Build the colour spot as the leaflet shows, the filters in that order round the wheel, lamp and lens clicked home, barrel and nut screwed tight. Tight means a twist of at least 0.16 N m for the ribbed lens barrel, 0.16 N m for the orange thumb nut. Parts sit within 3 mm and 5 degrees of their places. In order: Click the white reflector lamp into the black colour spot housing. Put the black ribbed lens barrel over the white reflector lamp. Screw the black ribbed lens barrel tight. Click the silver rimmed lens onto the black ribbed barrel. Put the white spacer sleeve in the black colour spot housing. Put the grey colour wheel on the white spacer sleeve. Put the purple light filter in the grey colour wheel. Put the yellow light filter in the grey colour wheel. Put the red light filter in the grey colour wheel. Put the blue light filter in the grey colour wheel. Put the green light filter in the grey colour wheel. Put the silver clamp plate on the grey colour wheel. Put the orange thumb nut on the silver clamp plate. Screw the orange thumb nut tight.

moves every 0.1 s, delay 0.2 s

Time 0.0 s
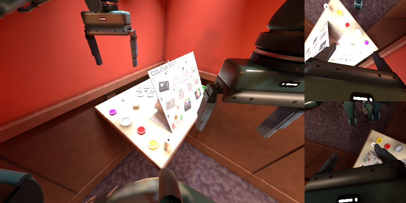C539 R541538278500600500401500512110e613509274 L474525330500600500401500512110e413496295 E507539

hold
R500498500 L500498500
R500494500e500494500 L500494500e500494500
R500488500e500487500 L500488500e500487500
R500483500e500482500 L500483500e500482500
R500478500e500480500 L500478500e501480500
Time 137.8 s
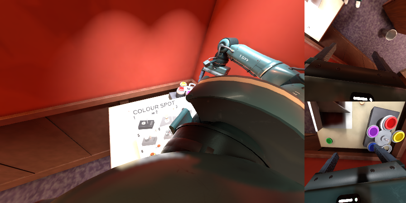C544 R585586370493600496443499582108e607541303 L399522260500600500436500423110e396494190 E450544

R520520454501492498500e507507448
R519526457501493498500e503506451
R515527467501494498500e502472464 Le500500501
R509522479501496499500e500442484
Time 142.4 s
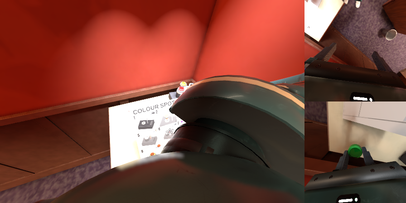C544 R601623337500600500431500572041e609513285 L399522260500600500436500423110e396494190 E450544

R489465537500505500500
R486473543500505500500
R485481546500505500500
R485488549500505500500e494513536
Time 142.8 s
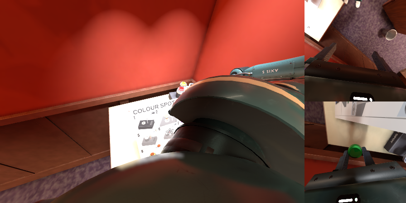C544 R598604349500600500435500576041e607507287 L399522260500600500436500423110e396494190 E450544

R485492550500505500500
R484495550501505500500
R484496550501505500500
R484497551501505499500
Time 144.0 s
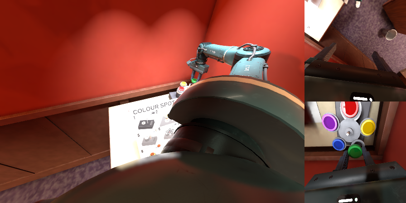C544 R578598409500600500451500587041e584533334 L399522260500600500436500423110e396494190 E450544

hold
R500509501
R500516501499500500500
R500516501
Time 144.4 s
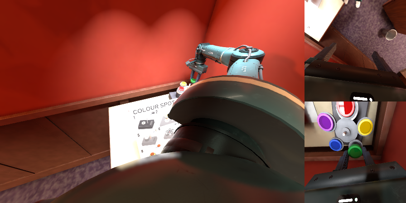C544 R578599410500600501451500587041e583534335 L399522260500600500436500423110e396494190 E450544

R500511500
R500509500
R500508500
R500506500
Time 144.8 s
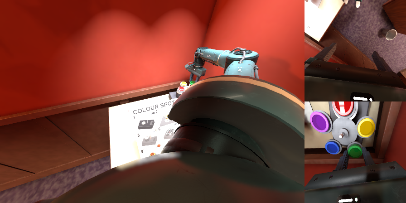C544 R578605410500600500451500587041e581536336 L399522260500600500436500423110e396494190 E450544

hold
hold
hold
R500500500500500500514
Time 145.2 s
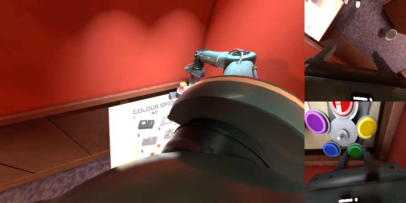C544 R578607410500600500451500587041e581537337 L399522260500600500436500423110e396494190 E450544

R500500500500499500511
hold
R500500500500500500500
R500491500
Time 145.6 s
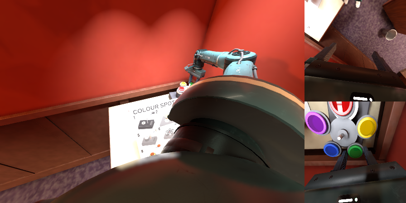C544 R578607410500600500451500587054e581537337 L399522260500600500436500423110e396494190 E450544

R499476499
R491465497
R478461494
R465467490500500500486
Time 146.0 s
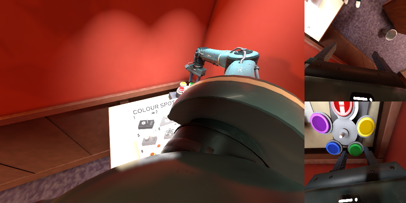C544 R578603410500600500451500587052e582535336 L399522260500600500436500423110e396494190 E450544

R456478487
R451485485
R450488484
R449489484500501501500
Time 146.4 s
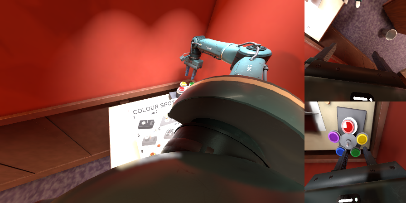C544 R564588406500600500450500587042e585531334 L399522260500600500436500423110e396494190 E450544

R449489485
R449489485
R450490484500500500500
R449490484e481510514
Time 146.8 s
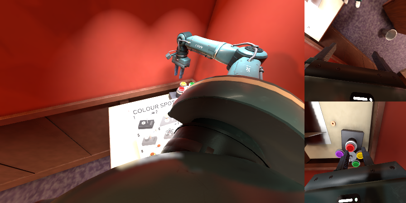C544 R544584399500600500451500587038e583533336 L399522260500600500436500423110e396494190 E450544

R449489485e478508514
R449489485e473507515
R450489484e470511514
R450489484500500501500e467510514
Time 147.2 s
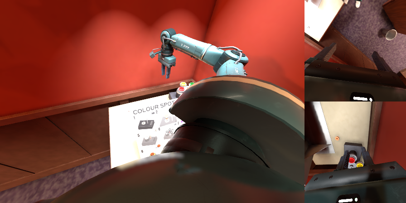C544 R519578391500600500451500587038e574538341 L399522260500600500436500423110e396494190 E450544

R450490484
R449491484
R448495484e461498510
R449502484e463492508
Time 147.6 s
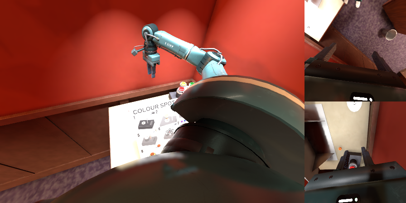C544 R497573384500600500451500587038e559541348 L399522260500600500436500423110e396494190 E450544

R450509484e465496505
R455520485
R461531487
R470541490
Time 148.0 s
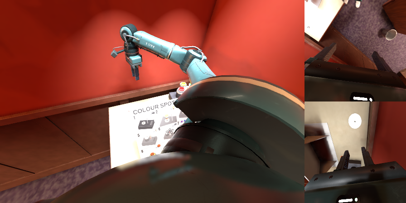C544 R475573377500600500451500587038e542540351 L399522260500600500436500423110e396494190 E450544

R479548493
R488552496
R494553498
R498553498
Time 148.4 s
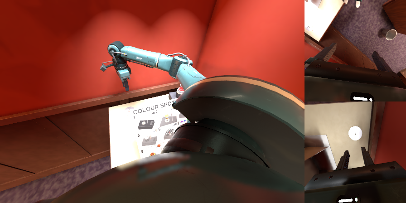C544 R461590372501600499451501587038e532547351 L399522260500600500436500423110e396494190 E450544

R500554499
R501549499500499501500
R501541500
R500528500
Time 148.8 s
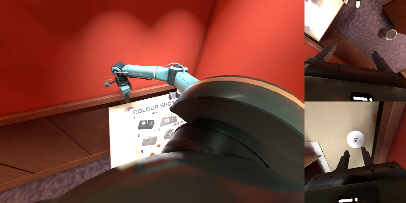C544 R459614372500600499451501587038e530556348 L399522260500600500436500423110e396494190 E450544

R500512500501500500500
hold
hold
hold
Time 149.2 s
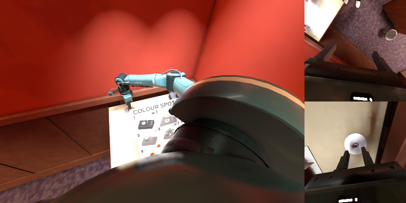C544 R459627372500600500451500587038e529561347 L399522260500600500436500423110e396494190 E450544

hold
R500500499e499492503
Re499488504
Re499486504
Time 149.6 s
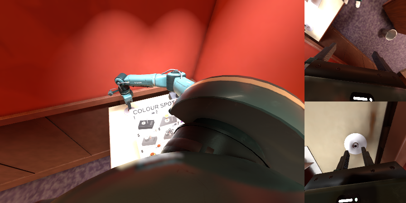C544 R459627372500600500451500587038e530560347 L399522260500600500436500423110e396494190 E450544

Re498485504
Re496484504
Re495483504
hold
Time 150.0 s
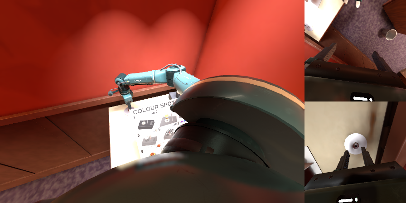C544 R459627371500600500451500587038e529554349 L399522260500600500436500423110e396494190 E450544

hold
hold
hold
R500510500
R500519501
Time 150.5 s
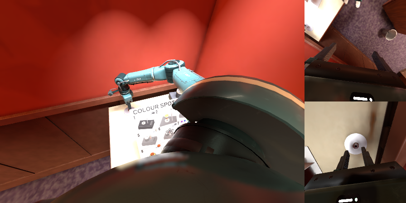C544 R459626372500600500451500587038e528550350 L399522260500600500436500423110e396494190 E450544

R500521501
R500518501
R500516500
R500514500
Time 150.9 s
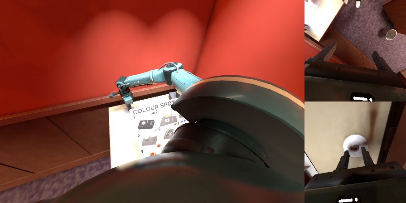C544 R459633372500600500451500587038e526553349 L399522260500600500436500423110e396494190 E450544

R500508500
hold
hold
R500500500499500500500
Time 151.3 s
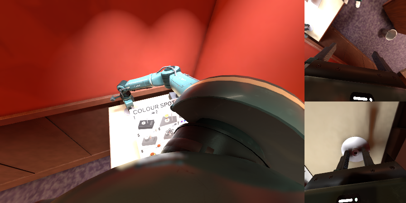C544 R459638372500600500451500587038e525556348 L399522260500600500436500423110e396494190 E450544

hold
hold
R500500500500500500463
hold
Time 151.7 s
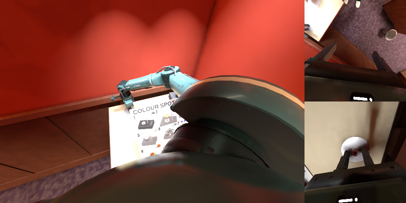C544 R459638372500600499451500587038e524556348 L399522260500600500436500423110e396494190 E450544

hold
hold
hold
hold
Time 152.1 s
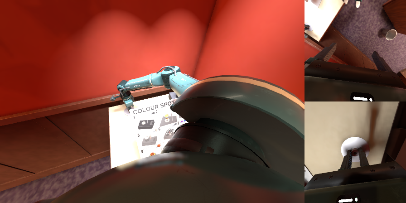C544 R459638372500600500451500587021e524556348 L399522260500600500436500423110e396494190 E450544

R500497500
R500484500
R503469502
R513460504
R525459507e529475507
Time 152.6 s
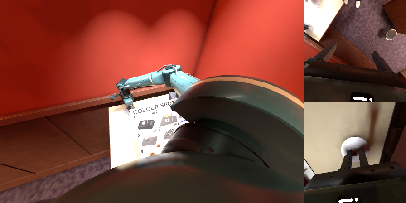C544 R459634372500600500451500587021e525554348 L399522260500600500436500423110e396494190 E450544

R537466510500500500500e539477504
R546475511
R549481512
R550482512
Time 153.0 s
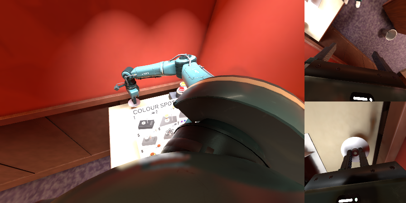C544 R472618375500600500451500587021e538545351 L399522260500600500436500423110e396494190 E450544

R550483512
R550483512500500499500
R550483513
R550483513
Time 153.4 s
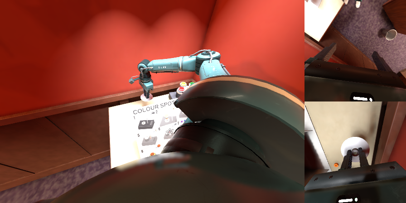C544 R494610381499600500451500587021e558540348 L399522260500600500436500423110e396494190 E450544

R550483512
R550482512
R550482512
R550483512
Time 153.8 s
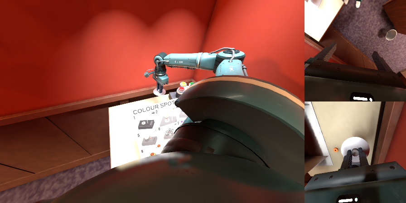C544 R516603386500600500451500587021e574537341 L399522260500600500436500423110e396494190 E450544

R550483512
R550483513
R550483512
R550484512500500499500
